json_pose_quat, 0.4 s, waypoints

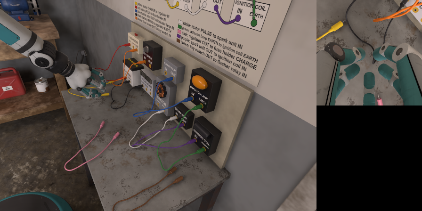R 562 -40 100, 66 -8 -75, -33 -92 -19, 30, tips 0 -23 147, 22 -7 146, 13 19 146, -14 19 147, -22 -7 147. Base. Camera 216 -711 553, 59 55 -59, 71 -70 5
{"arm": {"position": [0.562, -0.040, 0.100], "rotation": [0.031, -0.914, 0.193, -0.355], "gripper": 0.030, "thumb": [0.000, -0.023, 0.147], "index": [0.022, -0.007, 0.146], "middle": [0.013, 0.019, 0.146], "ring": [-0.014, 0.019, 0.147], "little": [-0.022, -0.007, 0.147]}, "base": [0.000, 0.000, 0.000]}

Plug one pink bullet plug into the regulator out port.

{"arm": {"position": [0.510, -0.190, 0.079], "rotation": [0.078, -0.953, 0.037, -0.291], "index": [0.021, -0.007, 0.147], "middle": [0.014, 0.018, 0.146], "little": [-0.023, -0.007, 0.147]}}
